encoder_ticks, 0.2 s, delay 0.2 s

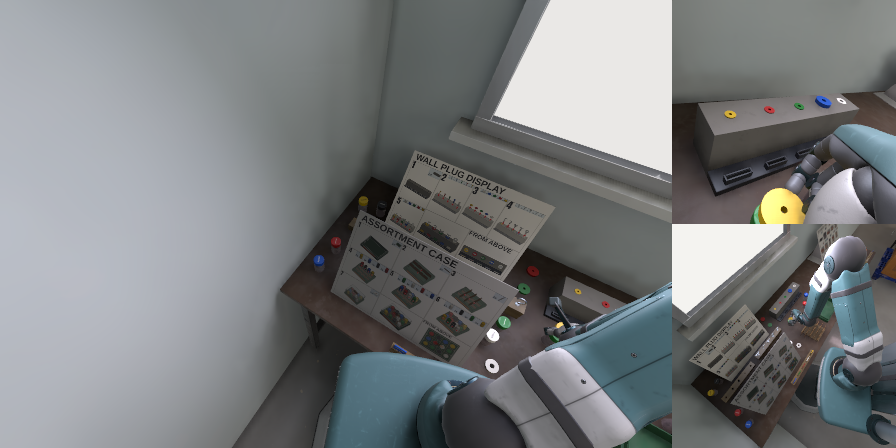R joints 52 45 135 -41 31, 353 -330 121, 33 8 -94, 23 -97 0, 19, tips 17 22 107, 17 69 108, 6 44 67. Torso joints 768. Base. Camera 10 189 910, 56 12 -82, 21 -98 0
2643,2557,3587,1582,2401,19,17,22,107,17,69,108,6,44,67,768,0,0,2048

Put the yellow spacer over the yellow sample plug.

2608,2582,3405,1737,2407,16,16,24,106,17,66,107,6,44,67,768,0,0,2048
